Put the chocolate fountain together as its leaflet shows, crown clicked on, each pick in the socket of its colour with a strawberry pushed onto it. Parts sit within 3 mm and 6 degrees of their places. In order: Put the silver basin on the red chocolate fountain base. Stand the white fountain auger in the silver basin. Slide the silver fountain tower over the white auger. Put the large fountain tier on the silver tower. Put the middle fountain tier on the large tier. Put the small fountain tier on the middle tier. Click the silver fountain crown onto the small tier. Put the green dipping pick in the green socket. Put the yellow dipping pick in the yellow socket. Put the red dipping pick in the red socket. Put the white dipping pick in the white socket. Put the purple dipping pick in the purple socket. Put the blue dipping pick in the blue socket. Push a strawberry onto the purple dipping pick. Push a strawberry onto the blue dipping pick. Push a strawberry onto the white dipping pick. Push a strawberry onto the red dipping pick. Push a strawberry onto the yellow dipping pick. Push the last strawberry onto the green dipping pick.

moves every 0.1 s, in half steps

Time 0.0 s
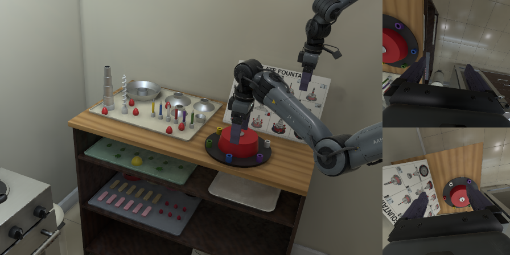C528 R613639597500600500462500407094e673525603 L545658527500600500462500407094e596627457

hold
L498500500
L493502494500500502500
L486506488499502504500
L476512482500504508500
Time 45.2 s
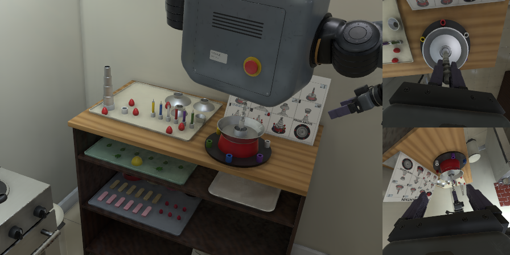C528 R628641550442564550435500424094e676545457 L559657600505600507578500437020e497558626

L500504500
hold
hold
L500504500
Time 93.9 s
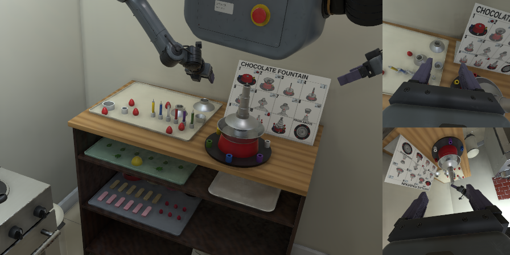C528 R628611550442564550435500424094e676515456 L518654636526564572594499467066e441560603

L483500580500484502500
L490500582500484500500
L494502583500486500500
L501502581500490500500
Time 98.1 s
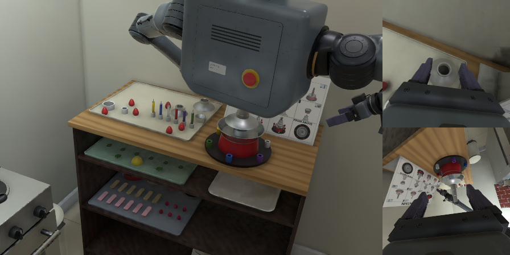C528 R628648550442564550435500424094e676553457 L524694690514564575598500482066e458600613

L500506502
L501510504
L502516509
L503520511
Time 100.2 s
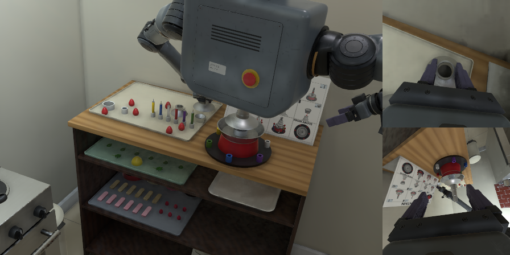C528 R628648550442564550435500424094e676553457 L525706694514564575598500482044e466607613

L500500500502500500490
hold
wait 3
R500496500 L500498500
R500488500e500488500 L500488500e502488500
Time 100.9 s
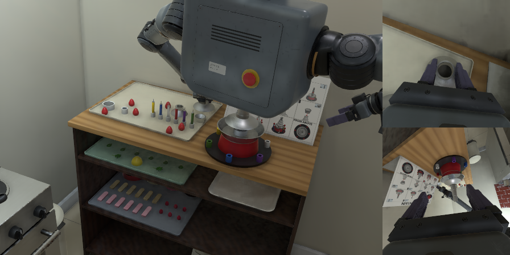C528 R628648550442564550435500424094e676553456 L525705694513564576598501482044e466607613

R500476500e500474500 L500474500e502472500
R500464500e500462500 L500462502e500462500
R500454500e499458496 L500454500e496456501
R500450500e498458493 L500450498e494454501
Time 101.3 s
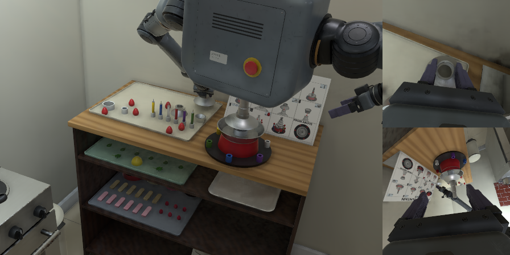C528 R628639550442564550435500424094e676545456 L525696694514564576598500482044e465599613

R500456500e499460498 L500454500e496458499
R500460500e500460500 L500460502e500460500
R500460500e500460500 L500462500e500460500
R500464500e500462502 L500462500e500462500
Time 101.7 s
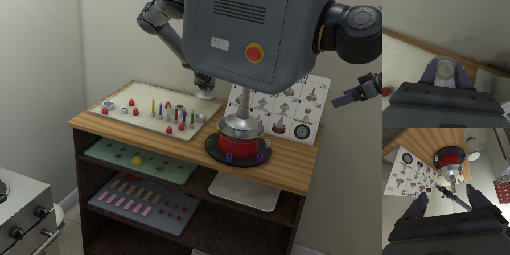C528 R628629550442564550435500424094e676536455 L525687694513564576598500482044e465590613

R500464500e500462500 L498462500e500462500
R500462500e500462500 L500460500e500462500
R500460500e500460500 L500460500e500462500
R500462500e500462502 L500464500e502462500
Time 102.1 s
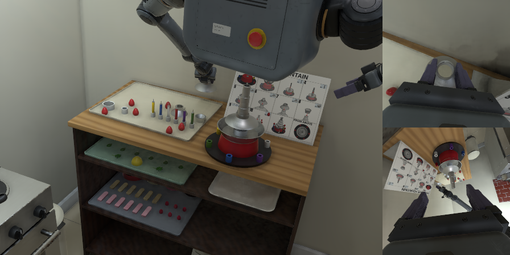C528 R628622550442564550435500424094e676528455 L525679694513564576598501482044e465582613

R500464500e500462500 L500464500e502462500
R500462500e500462500 L502462500e500462500
R500462500e500462500 L500462502e500464500
R500468500e501464502 L500466502e502466499
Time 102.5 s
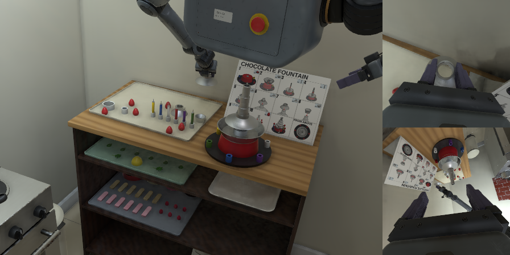C528 R628613550442564550435500424094e676519455 L525670694513564576598501482044e465573613

R500478500e504468509 L500476500e507472498
Le506484499
hold
hold
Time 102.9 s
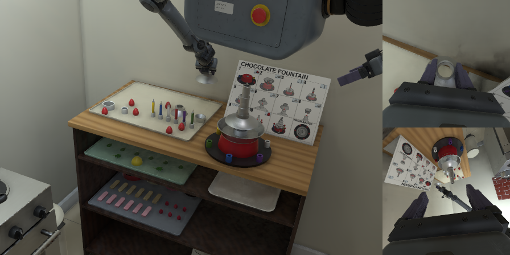C528 R628611550442564550435500424094e676515457 L525669694513564576598501482044e466570613

hold
hold
L500490492
L500480482500502500500
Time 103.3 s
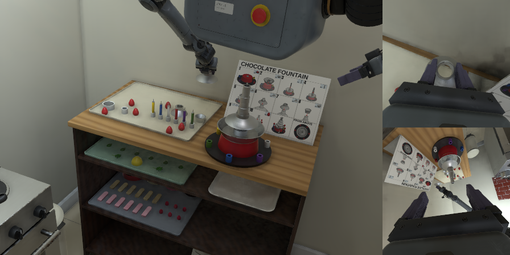C528 R628611550442564550435500424094e676515457 L526667692514564576598501482044e465569613

L503472472498506500500
L505464464498508500500
L509454455500508500500
L511448447500510500500
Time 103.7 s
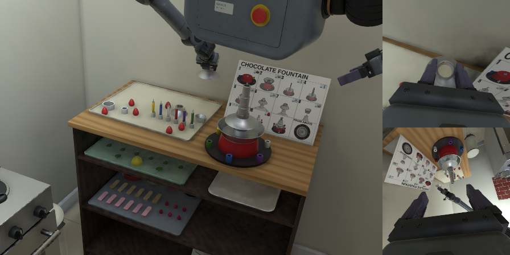C528 R628611550442564550435500424094e676515456 L527658683518564574597500476044e458563612

L511446447500510500500
L508444449500510500500
L507444444500510500500
L506444442500510500500
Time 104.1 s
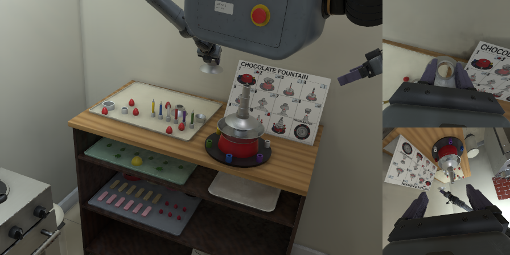C528 R628611550442564550435500424094e676515456 L528646671524565573595501469044e448556610

L508444442500510500500
L507446444500512500500
L508450442500512498500
L511456439499512498500
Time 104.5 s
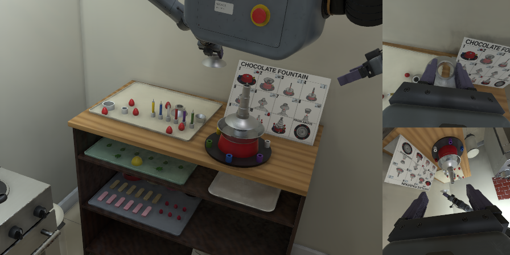C528 R628611550442564550435500424094e676515456 L530634658530564570592500461044e440550606

L520468433498512500500
L529480431500514500500
L535492430500516500500
L537496431500516500500
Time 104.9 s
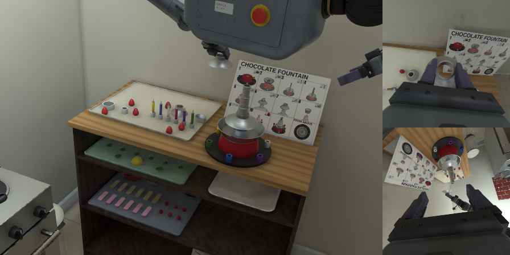C528 R628611550442564550435500424094e676515457 L535631645536565567588500452044e438548604

L542496428500516500500
L542496428500514500500
L542496428500514500500e522522511
L541496425500516500500e526526512
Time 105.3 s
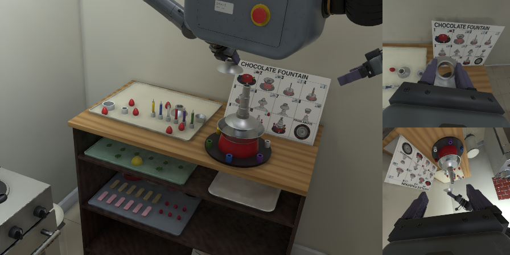C528 R628611550442564550435500424094e676515457 L546630626545565561581500441044e441553605

L541494425500516498500e528534511
L541496424500516500500
L540496427500516500500
L537496431500514500500
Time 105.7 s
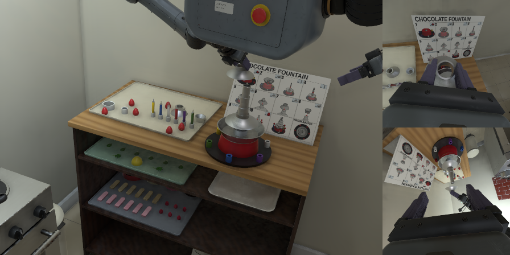C528 R628611550442564550435500424094e676515457 L554629610552565555573500432044e448561608

L531500440500512498500
L526504453502510499500
L517512471502506500500
L511516488500504500500
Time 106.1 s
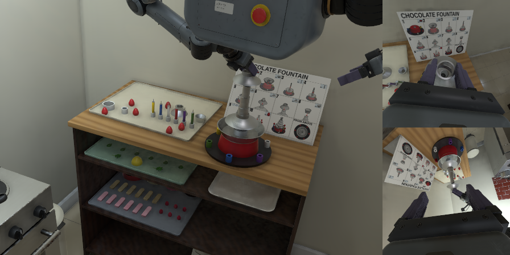C528 R628611550442564550435500424094e676515457 L559630601556565552569500427044e456572607

L505512497500502500500
hold
hold
hold
L500504502
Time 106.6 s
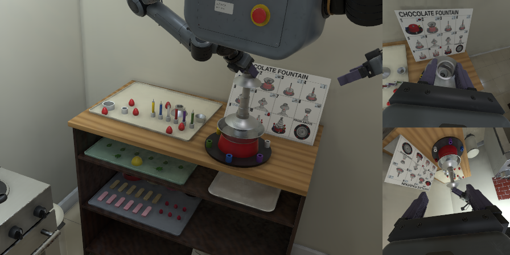C528 R628611550442564550435500424094e676515457 L560631601556565552568500427044e457572607

L500512502
L500520500
L502526499
L502532499e512508501
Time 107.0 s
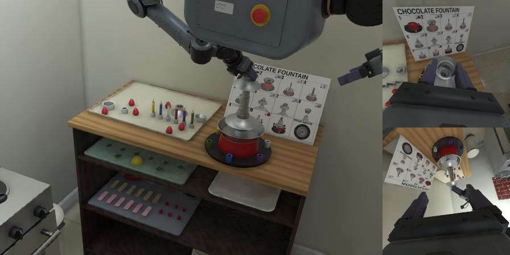C528 R628611550442564550435500424094e676515457 L560635601556565552568500427044e457574607

L500536500e512508501
L498538500
L497538497
L499534498
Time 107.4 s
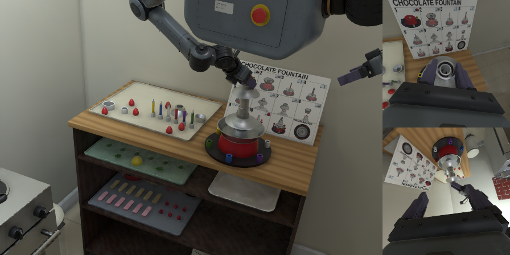C528 R628611550442564550435500424094e676515457 L560643601556565552568500427044e459576606

L500528500
L500522502
L500514502
L500508502
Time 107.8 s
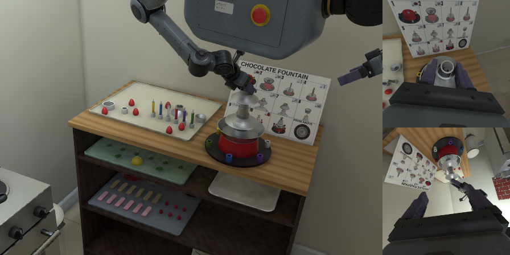C528 R628611550442564550435500424094e676515457 L560649601556565552568500427044e460578606

hold
hold
hold
L504502499
L504506499
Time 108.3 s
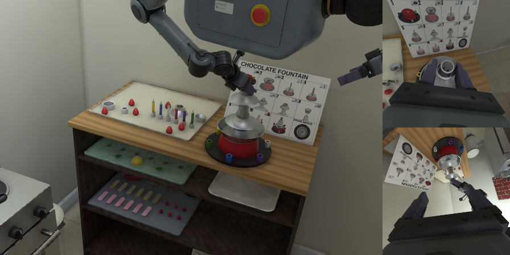C528 R628611550442564550435500424094e676515457 L560649601556565552568500427044e460578606

L504508499
L502510500
L502512500
L500512500
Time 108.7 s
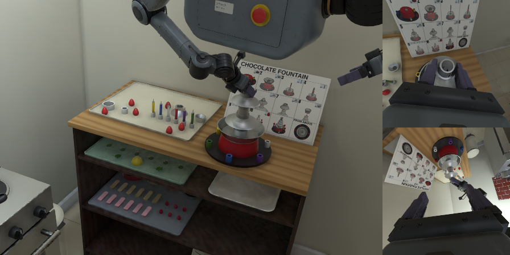C528 R628611550442564550435500424094e676515457 L561652601556565552568500427044e461579605

L500514500
L500514500
L500514500
L500512500
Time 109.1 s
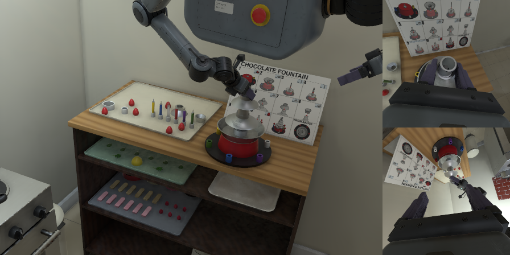C528 R628611550442564550435500424094e676515457 L561654601556565552568500427044e462580605

hold
L500502500
hold
hold
L502502500
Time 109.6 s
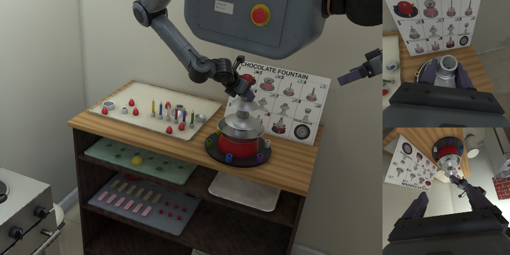C528 R628611550442564550435500424094e676515457 L560656601556565552568500427044e462581605

L502506500
L502510500
L500514500
L500516500
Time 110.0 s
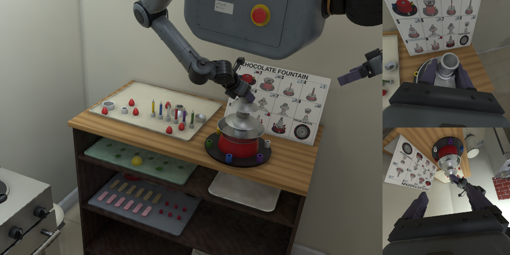C528 R628611550442564550435500424094e676515457 L561658601556565552568500427044e463582604

L500518500
L500518500
L500516500
L500510500
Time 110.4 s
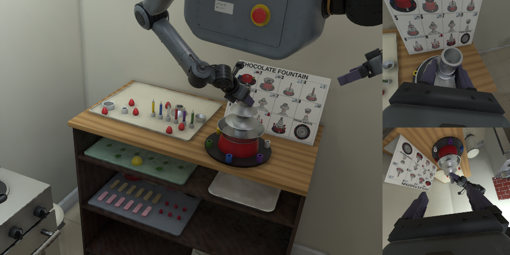C528 R628611550442564550435500424094e676515457 L561662601556565552568500427044e464583604

L500508500
hold
hold
L500506498498500500514
L500502498
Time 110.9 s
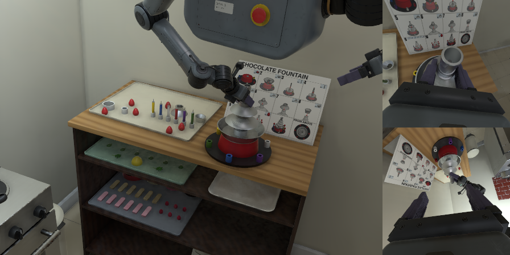C528 R628611550442564550435500424094e676515457 L561662601556564552568500427044e464583604

hold
hold
L500500500500500500500
hold
hold
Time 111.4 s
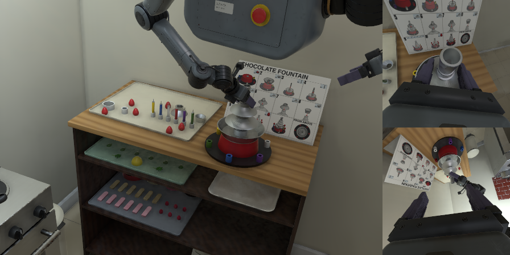C528 R628611550442564550435500424094e676515457 L561662601556565552568500427058e464583604

L493492494
L485482486e495494503
L477474478
L469468476
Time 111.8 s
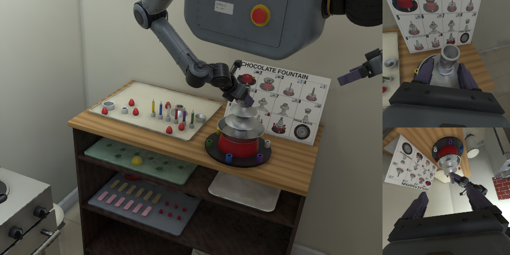C528 R628611550442564550435500424094e676515456 L558659598556565552568499427058e462582604

L451464480500496502500
L436466491497490503500
L433478515495486505500
L431492537495482505500
